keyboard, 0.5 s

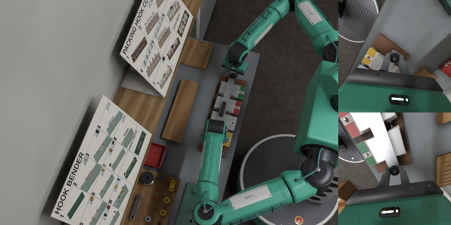R 238 1699 964, 0 100 0, -89 0 46, 27. L 123 1698 602, 0 100 0, -99 0 -16, 25. Base. Camera 1755, -4 91 41, 100 4 0

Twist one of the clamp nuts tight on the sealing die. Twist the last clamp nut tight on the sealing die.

R> q1 z10 L> r1 q1 z13
